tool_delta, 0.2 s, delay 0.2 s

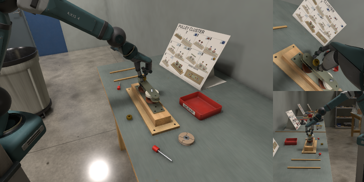R 8 372 746, 0 100 0, 91 0 42, 6, tips -1 32 125, 31 61 125, 7 45 69. Base. Camera 505, -3 51 86, 100 7 0

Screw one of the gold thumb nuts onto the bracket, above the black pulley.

R500500500500500500494t510509500i493490498m500500499 B500500500
